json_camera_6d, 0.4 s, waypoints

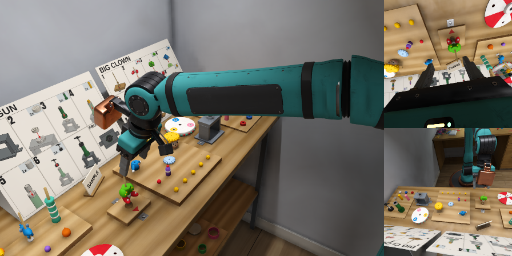R -151 89 789, -28 70 66, -50 48 -72, 69. Camera 645, -1 -84 -54
{"arm": {"position": [-0.151, 0.089, 0.789], "rotation": [0.822, 0.527, -0.218, -0.499, 0.479, -0.723], "gripper": 0.069}}

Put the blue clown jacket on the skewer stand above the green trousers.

{"arm": {"position": [-0.144, 0.042, 0.873], "rotation": [0.880, 0.460, -0.124, -0.373, 0.505, -0.778], "gripper": 0.069}}
